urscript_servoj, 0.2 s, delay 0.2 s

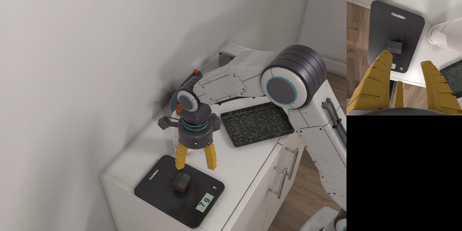R joints 4 33 101 46 144, 484 -31 915, 0 0 -100, 52 -85 0, 72. Torso joints 455. Camera 133 517 1768, 42 -55 -72, -82 -56 -5
servoj([0.0741, 0.5694, 1.7666, 0.8069, 2.5151])
rq_move(72)
set_torso([0.455])

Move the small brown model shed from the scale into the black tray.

servoj([-0.0154, 0.6680, 1.6503, 0.8199, 2.5043])
rq_move(61)
